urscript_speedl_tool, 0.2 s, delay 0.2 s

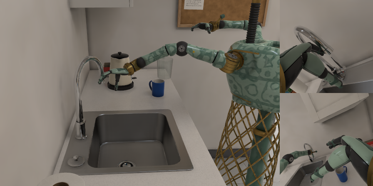R 365 260 1638, -33 26 -91, -94 -18 29, 81, tips 13 -10 103, 18 89 104, 3 90 105. L -156 461 1242, -48 84 -26, 73 55 41, 81, tips 13 10 103, 16 -87 105, 3 -89 105. Camera 1566, 0 37 93, 100 0 0

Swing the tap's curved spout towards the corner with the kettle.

speedl(in_tool([-0.002, 0.015, 0.008, 0.00, -0.01, 0.01]), a=5) # right
rq_move(0) # right
set_thumb([0.000, 0.000, 0.000]) # right
set_index([0.000, 0.000, 0.000]) # right
set_middle([0.000, 0.000, 0.000]) # right
speedl(in_tool([-0.011, 0.135, -0.075, -0.17, 0.24, 0.14]), a=5) # left
rq_move(0) # left
set_thumb([0.000, 0.000, 0.000]) # left
set_index([0.000, 0.000, 0.000]) # left
set_middle([0.000, 0.000, 0.000]) # left
